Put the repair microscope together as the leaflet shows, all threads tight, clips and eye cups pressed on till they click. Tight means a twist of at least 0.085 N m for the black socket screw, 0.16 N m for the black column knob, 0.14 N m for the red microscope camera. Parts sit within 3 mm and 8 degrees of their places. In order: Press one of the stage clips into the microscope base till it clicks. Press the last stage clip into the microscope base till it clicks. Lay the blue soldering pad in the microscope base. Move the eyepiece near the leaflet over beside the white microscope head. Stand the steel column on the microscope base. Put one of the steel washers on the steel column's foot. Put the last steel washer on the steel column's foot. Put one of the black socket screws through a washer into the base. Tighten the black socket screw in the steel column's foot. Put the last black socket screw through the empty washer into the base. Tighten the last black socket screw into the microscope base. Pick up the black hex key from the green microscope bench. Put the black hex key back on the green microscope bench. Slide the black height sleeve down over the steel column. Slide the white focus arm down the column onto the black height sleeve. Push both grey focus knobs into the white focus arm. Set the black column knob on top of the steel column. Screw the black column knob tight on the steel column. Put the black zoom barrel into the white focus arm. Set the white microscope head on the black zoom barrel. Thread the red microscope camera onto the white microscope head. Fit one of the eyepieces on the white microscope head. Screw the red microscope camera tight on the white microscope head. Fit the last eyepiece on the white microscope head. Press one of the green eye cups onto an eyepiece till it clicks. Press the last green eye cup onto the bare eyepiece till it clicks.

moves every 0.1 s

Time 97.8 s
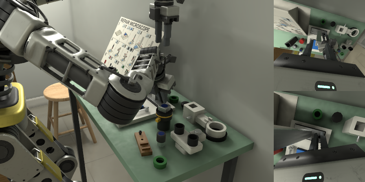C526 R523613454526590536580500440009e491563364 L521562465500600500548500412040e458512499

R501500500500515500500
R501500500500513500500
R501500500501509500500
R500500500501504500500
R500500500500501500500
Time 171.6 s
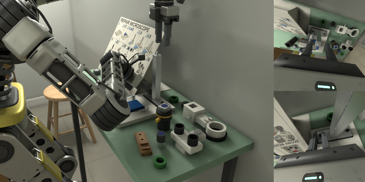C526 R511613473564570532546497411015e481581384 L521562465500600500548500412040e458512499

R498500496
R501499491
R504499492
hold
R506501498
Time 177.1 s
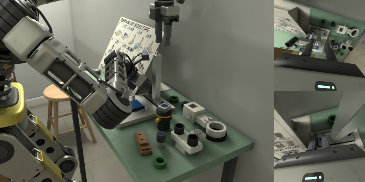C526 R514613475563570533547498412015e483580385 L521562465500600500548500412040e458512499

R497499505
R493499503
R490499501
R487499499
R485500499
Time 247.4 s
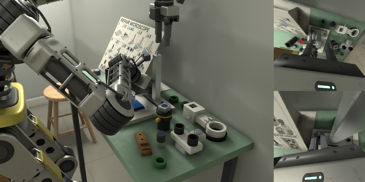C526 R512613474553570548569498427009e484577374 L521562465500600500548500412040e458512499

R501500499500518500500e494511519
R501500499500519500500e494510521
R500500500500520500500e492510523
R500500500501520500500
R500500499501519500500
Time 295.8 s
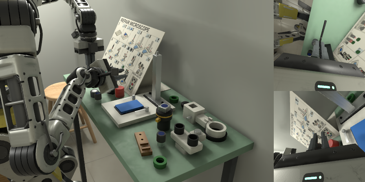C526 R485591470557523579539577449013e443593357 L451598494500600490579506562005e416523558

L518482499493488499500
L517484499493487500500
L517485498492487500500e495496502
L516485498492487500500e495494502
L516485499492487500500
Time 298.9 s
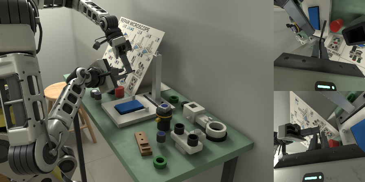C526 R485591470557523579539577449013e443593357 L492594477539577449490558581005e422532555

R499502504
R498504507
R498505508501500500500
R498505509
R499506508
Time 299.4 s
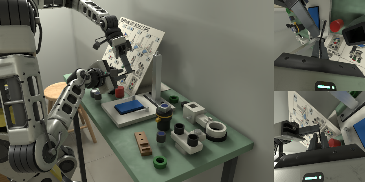C526 R485594473557523579539577450013e441595360 L492594477539577449490558581005e422532555

R499505507
R499503504
R500501502
hold
hold
hold
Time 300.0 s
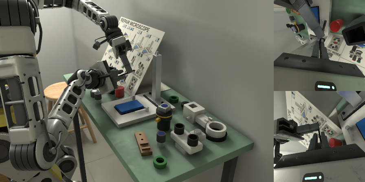C526 R484595476557523579539577450013e440596362 L492594477539577449490558581005e422532555

R500500500500500500487
hold
hold
hold
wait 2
L500500500500500500515
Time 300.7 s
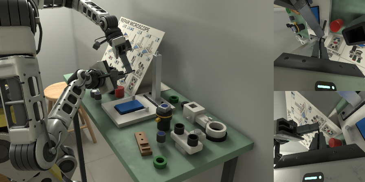C526 R484595476557523579538577449004e440596363 L492594477539577449490558581005e422532555

L500500500500500500511
hold
hold
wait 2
L498497502
L496494504
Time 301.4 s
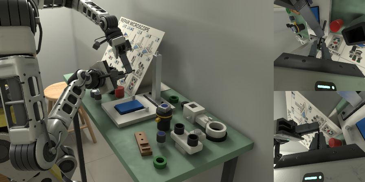C526 R484595476557523579539577449004e440596362 L491593478539577449490558581016e421532555

L494488507
L494483509501500501500
L501479506503503503500
L510477499504506505500
R501501496498500499500 L516477494506508506500
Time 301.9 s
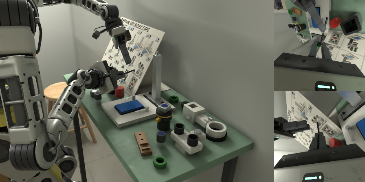C526 R484595476557523579539577449004e440596362 L491584480534580450491555583016e421526556

R503502492496499499500e511497491 L519478492507509507500
R505503485493498498500e519492484 L520477491507510507500e531482477
R508504479491497497500 L520477490507509507500
R510505477488496497500 L518479492507508506500
R512506477486496496500 L515482493505507505500
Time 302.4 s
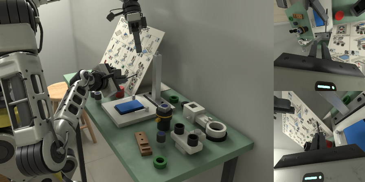C526 R488597467555532577544567441004e449590353 L502572476515589457500543590016e436518544

R513507477485496496500 L511487496503505503500
R513508477485495496500 L507492497502503502500
R513507478486495496500 L503496499
R513507478486496496500 L501499500501500500500
R513506479485496496500
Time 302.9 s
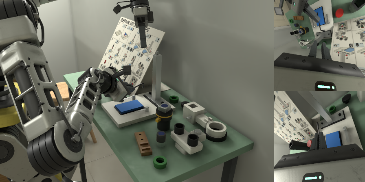C526 R495601454552548571554546429004e462577343 L505567474510591460503540592016e441516538

R514504480485496496500
R516502483485496496500e520477494
R517500487486495496500e521480498
R520497491486495496500e520486503
R521495494485496496500e519490508
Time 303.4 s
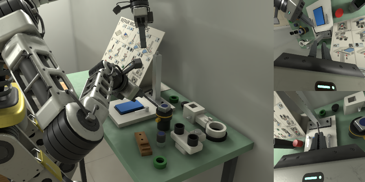C526 R504601446551562560563521425004e472567341 L505568474510591460503540592016e441516538

R522493497485496496500
R521493498486496496500
R515502498490497497500
R508511498495499498500
R502513499498499499500
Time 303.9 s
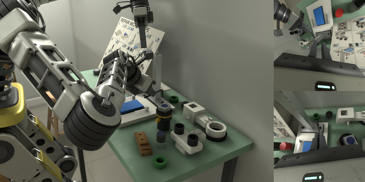C526 R512601445551571549568501427004e479565346 L505568474510591460503540592016e441516538

R500509500
R500505500
R500502500
hold
hold
R500500499
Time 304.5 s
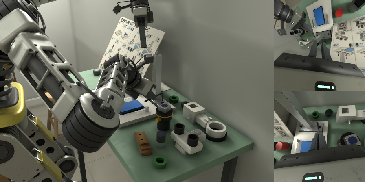C526 R513604445551571549569500427004e478565346 L505568474510591460503540592016e441516538

R500501498
R500502498
R500501498
hold
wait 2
R500501500
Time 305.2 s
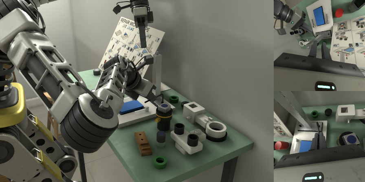C526 R513605444551571548569500427004e478565345 L505568474510591460503540592016e441516538

hold
R500502500
R500502500
hold
hold
R500502500
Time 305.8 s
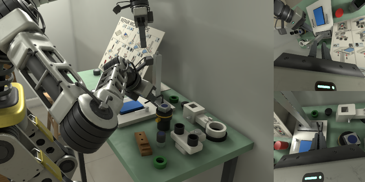C526 R513605444551571549569500427004e477565345 L505568474510591460503540592016e441516538

R500503500
hold
hold
hold
R499500500500503501500
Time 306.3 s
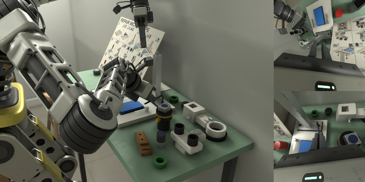C526 R512606444551571549569500427004e477565345 L505568474510591460503540592016e441516538

R499500501500505501500
R498500502500506500500
R498500502500508500500
R498500503499509500500
R498501503499509500500
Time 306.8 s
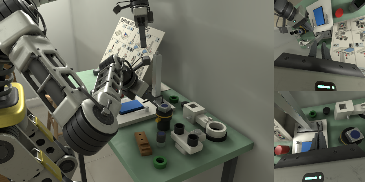C526 R512606445556571543560501420004e477571350 L505568474510591460503540592016e441516538

R498501502500507500500
R498500502501505500500
hold
R499500501500502501500
hold
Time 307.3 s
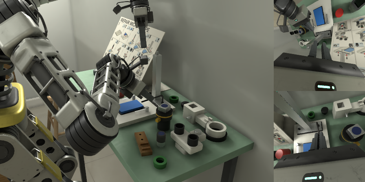C526 R511606445560571537552500415004e477574353 L505568474510591460503540592016e441516538

hold
R500501499500496500500
R501500498500493500500
R501498498500495500500
R501496499
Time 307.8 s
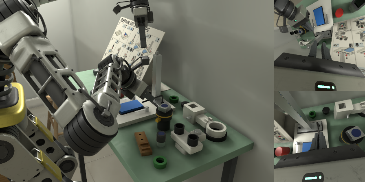C526 R511606445557571541557501418004e477571351 L505568474510591460503540592016e441516538

R500493499
R499490499
R498492498
R496493499500501500500
R490492500500503500500
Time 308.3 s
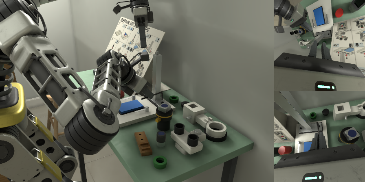C526 R510602444558571540557500418004e477571350 L505568474510591460503540592016e441516538

R483491503500504500500e502505509
R479494507500505500500e501512518
R479497513500507500500e499520527
R480499518500508500500e498524537
R483500522500509500500e498523543
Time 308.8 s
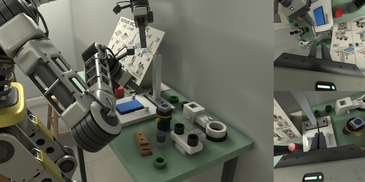C526 R500599450562571534547501412004e477579362 L505568474510591460503540592016e441516538

R487500524500510500500
R491500525500510500500
R496502526500509500500
R501503525500508500500
R505506522500506500500
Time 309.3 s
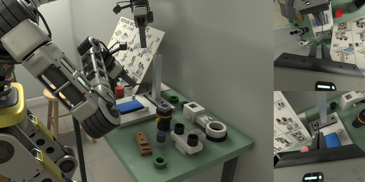C526 R496600463567571522531500405004e475587385 L505568474510591460503540592016e441516538

R506509518500504500500
R505510511
R504508504
R502504501
hold
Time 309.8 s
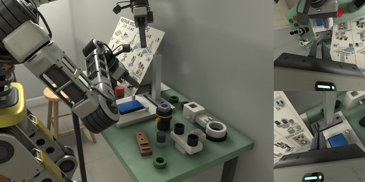C526 R499604468568571520528500404004e474587390 L505568474510591460503540592016e441516538

R500500500
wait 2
R500501500
hold
R500502501
hold
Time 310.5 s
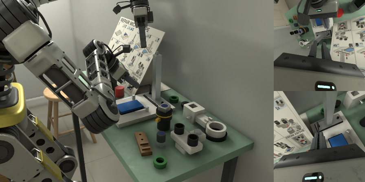C526 R499604468568571520528500404004e474588390 L505568474510591460503540592016e441516538

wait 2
R499500500
R499501500
R499502500
hold
R500501500
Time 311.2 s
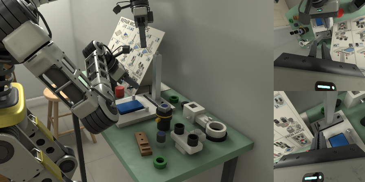C526 R499605469568571520528501404004e474588390 L505568474510591460503540592016e441516538

hold
hold
R500502500
hold
R500502500
